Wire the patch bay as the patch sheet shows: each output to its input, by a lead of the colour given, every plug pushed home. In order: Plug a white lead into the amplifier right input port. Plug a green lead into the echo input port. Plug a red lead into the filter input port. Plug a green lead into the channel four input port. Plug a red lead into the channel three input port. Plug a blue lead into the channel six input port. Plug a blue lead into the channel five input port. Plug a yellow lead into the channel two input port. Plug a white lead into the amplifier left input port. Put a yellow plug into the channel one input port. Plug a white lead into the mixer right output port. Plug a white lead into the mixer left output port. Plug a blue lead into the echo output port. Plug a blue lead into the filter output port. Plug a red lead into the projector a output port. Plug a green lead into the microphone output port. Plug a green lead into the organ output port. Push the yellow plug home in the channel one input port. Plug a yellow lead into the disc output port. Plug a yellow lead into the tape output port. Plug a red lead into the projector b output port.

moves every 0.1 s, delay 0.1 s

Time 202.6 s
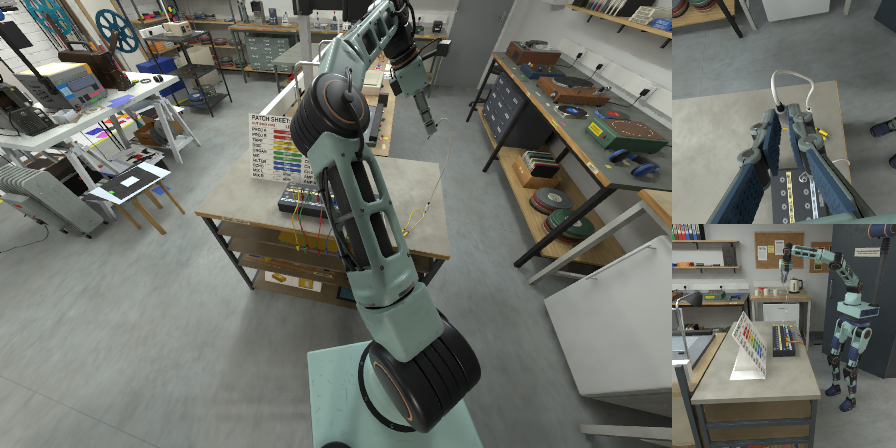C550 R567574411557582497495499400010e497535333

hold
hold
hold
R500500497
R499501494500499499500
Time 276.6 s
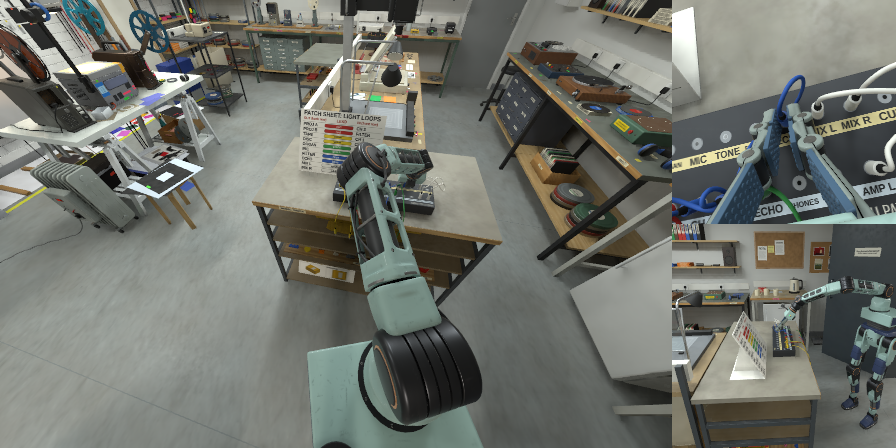C549 R578662456512579560598500481010e515572356

R498516497
hold
R499516499
hold
hold
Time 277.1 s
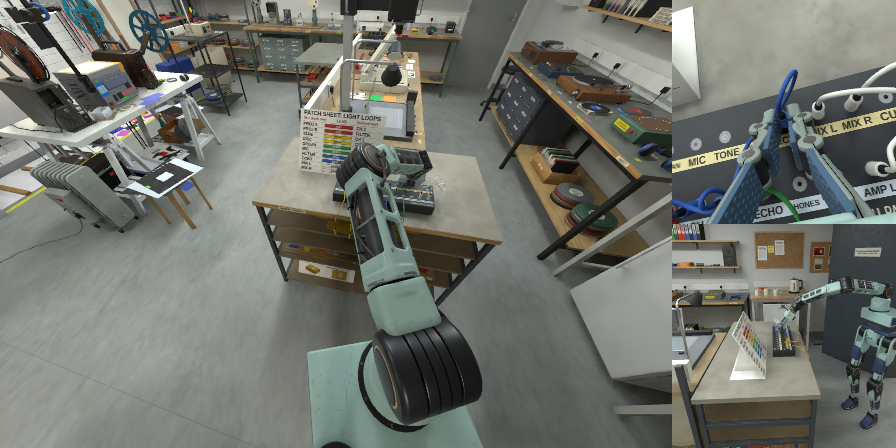C549 R578662456512579561598500481010e515572356

R499508500
R499501500
R499499500
R499499500499500501514
R499499500500500501512
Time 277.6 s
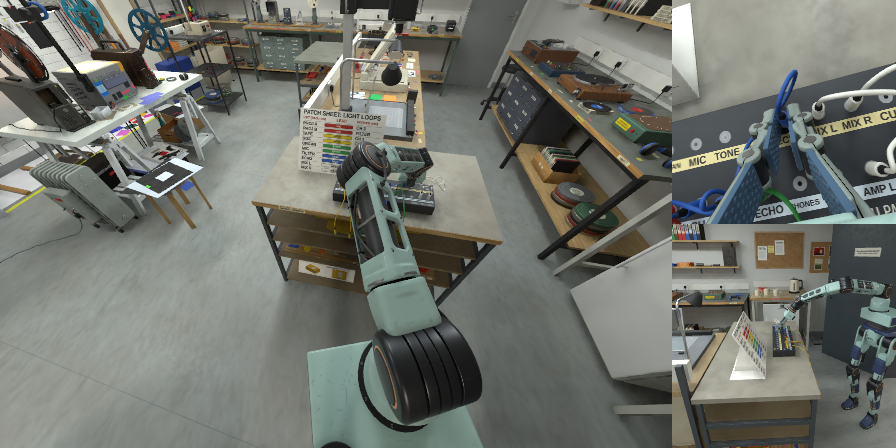C550 R578662455511580559598500481010e515571354

hold
hold
R500498499
R498491494
R497482487
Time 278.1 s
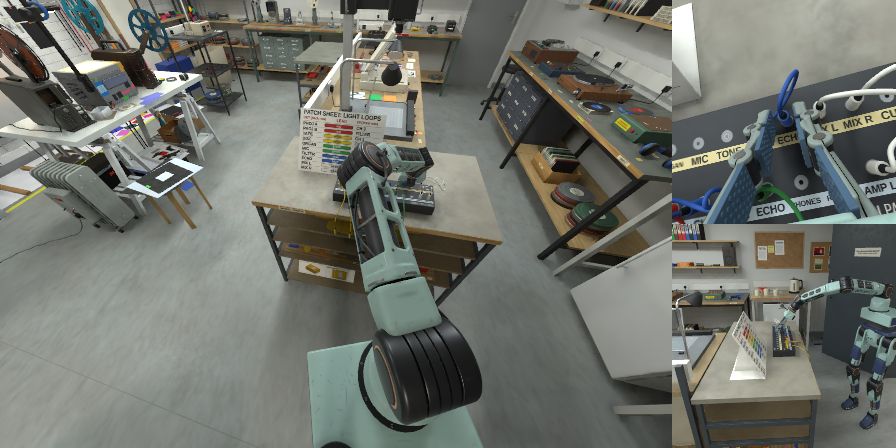C550 R578661455511580559598501481022e514569354

R496473480e483476491
R495467475
R493462470
R493458466
R493458465
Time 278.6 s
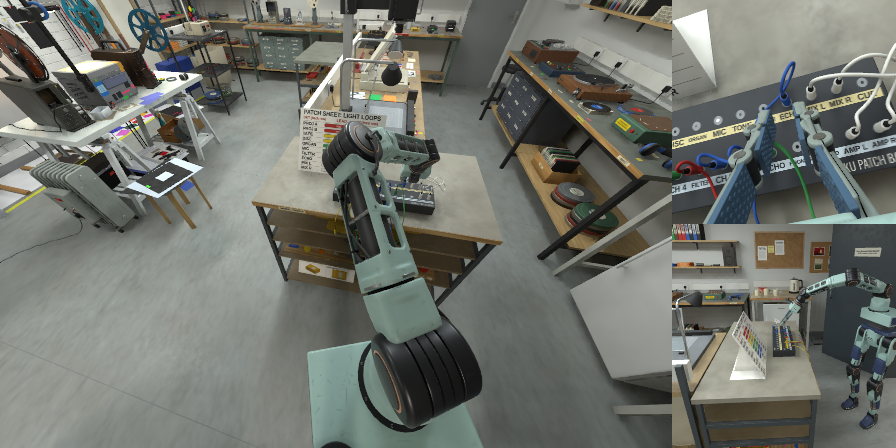C550 R575644442511580559598501481022e505551346

R493458466e483464475
R493458465e483466473
R494462467e487469474
R497475478
hold
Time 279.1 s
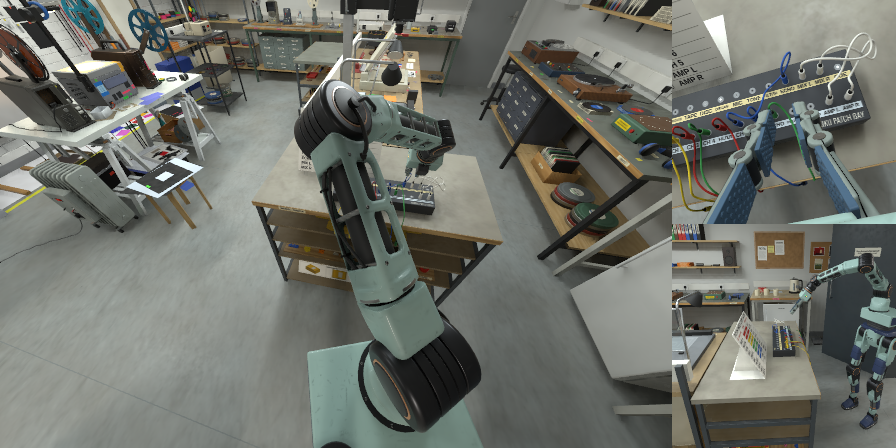C550 R572622424511580559598501481022e498534333

hold
hold
R495511479499500500514
R490522459497500500500
R486528450497499500500e486491485
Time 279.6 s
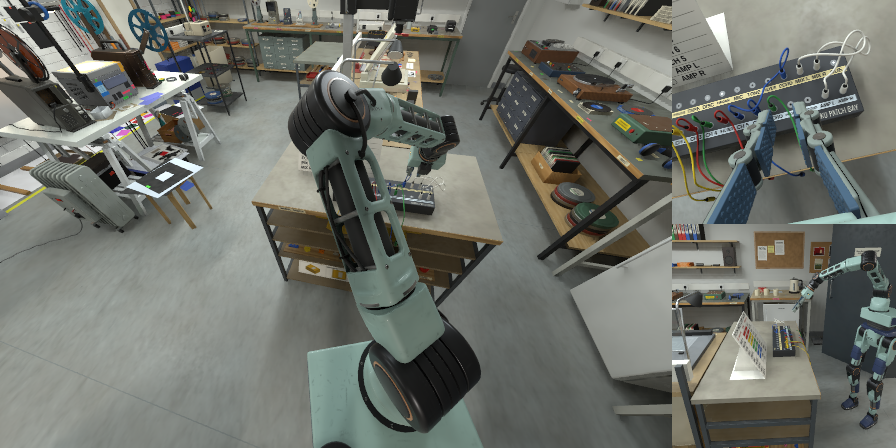C550 R570625417511581558598501481025e495532330

R487529452497500500500e487496489
R489533458497500500500e488501494
R490536463496500499500e489508501
R491540472e489518508
R491544479497500499500e488527514
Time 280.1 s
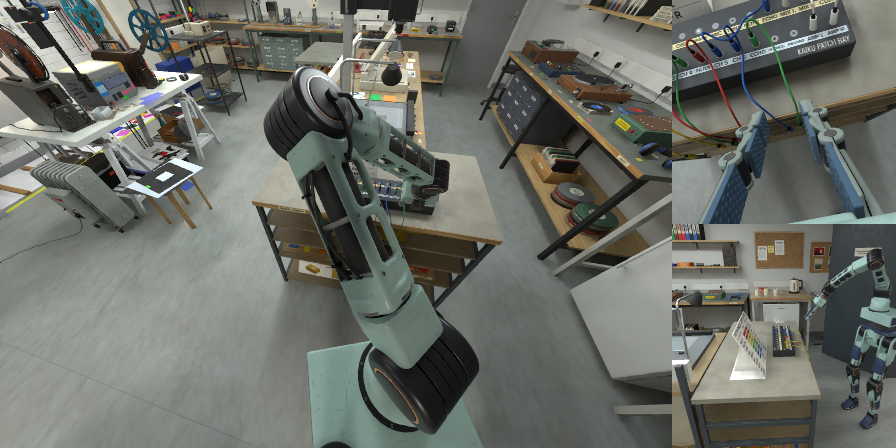C550 R564642395511583554598499481036e489535329

R493549488497500498500e488536519
R494552494498500498500e488544521
R495555498499500498500e488550520
R495556500499500497500e489552517
R495554502499500497500e490551513
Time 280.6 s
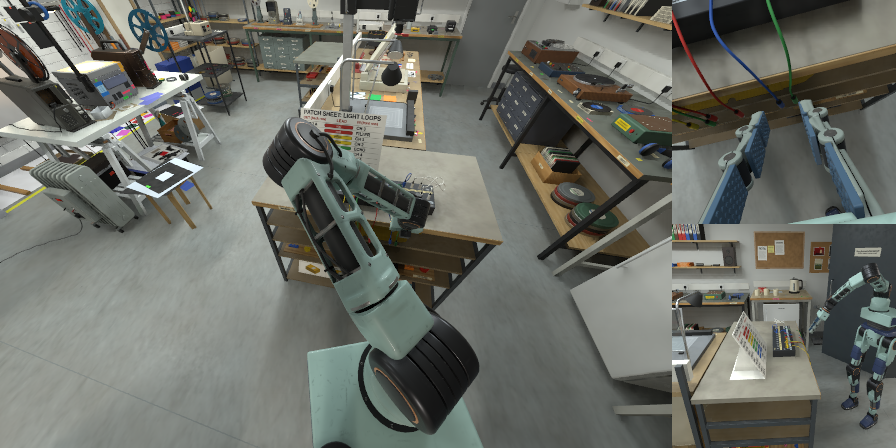C550 R560670390514585551598495481036e482559339

R496552504499500498500e493549510
R497551506499500498500e496547508
R498547508499500498500e498542506
R499539512e502535505
R501531514e506527506
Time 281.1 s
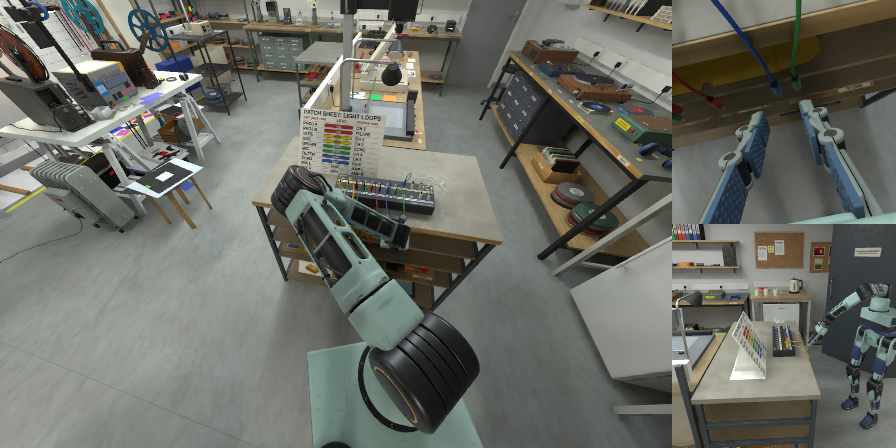C550 R559697393518585549598490481036e481583343

R501518510
hold
hold
R500499500
R501500502500500500488
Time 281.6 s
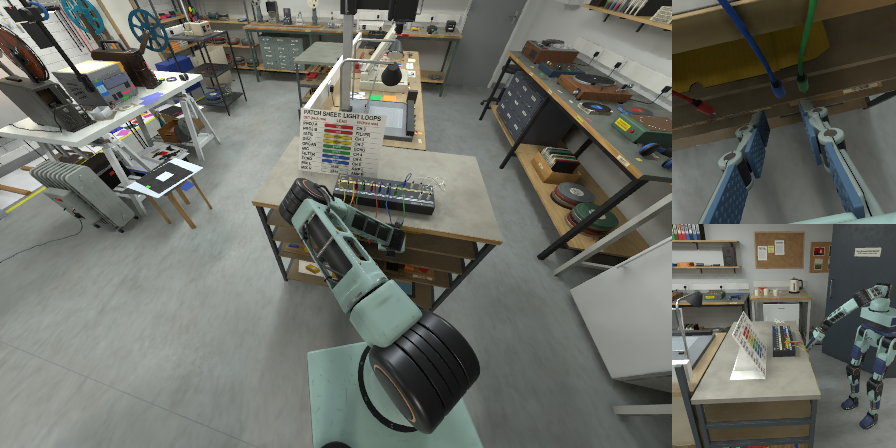C550 R559704397518585550598490481036e482586344

R503499508503499499500
R505498514506499498500
R504499514505500499500
R503499512
R502499508501500500500
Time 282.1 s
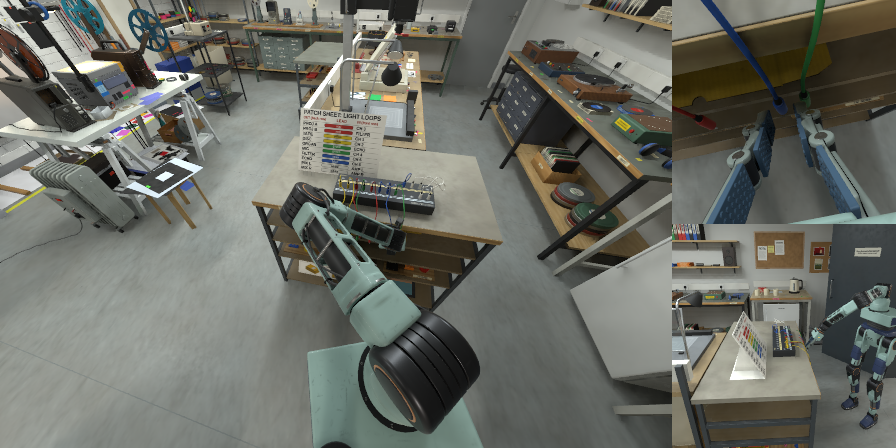C550 R561703402519582555598490481024e483589344

hold
hold
hold
R500500499500500500476
hold
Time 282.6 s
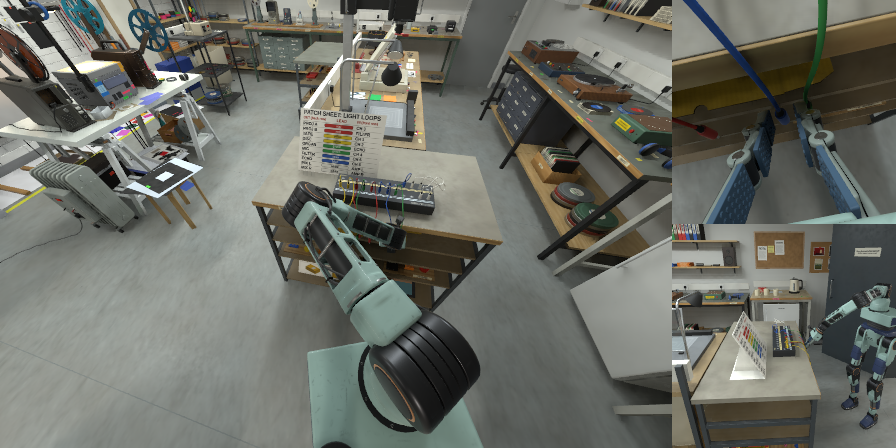C550 R561703403519581555598490481024e483589344

hold
hold
hold
hold
hold
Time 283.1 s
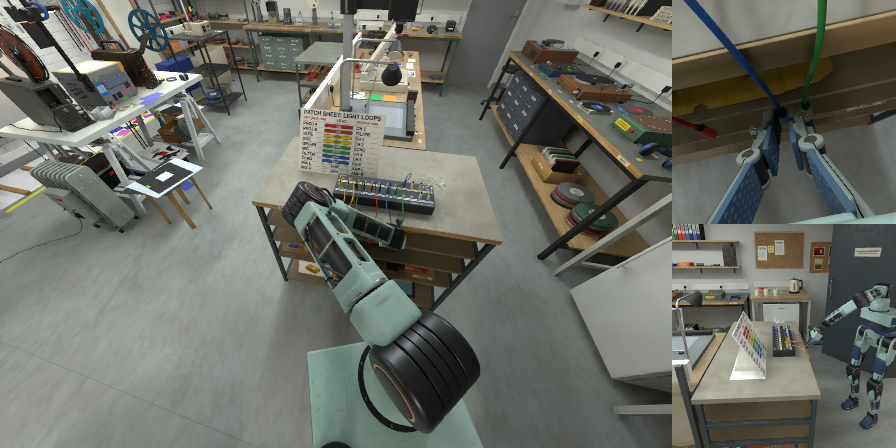C550 R561703403519581555598490481010e483589344

hold
hold
hold
hold
hold
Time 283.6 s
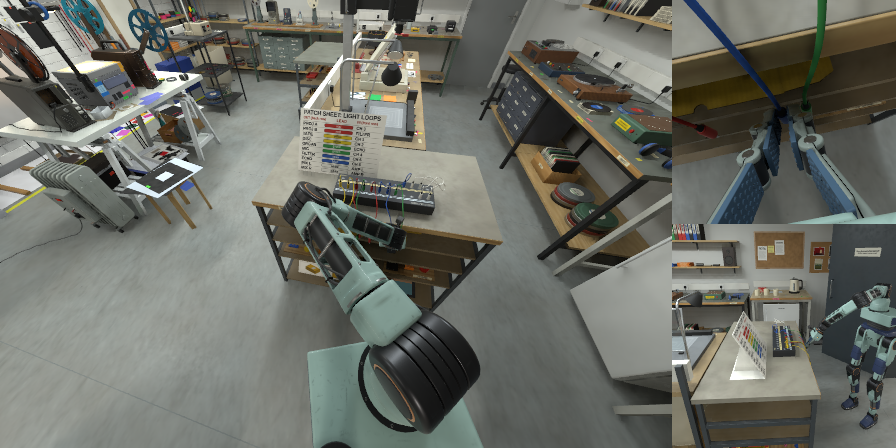C550 R561703403519581555598490481010e483589344

hold
hold
hold
hold
R500482497505500503500e496494498
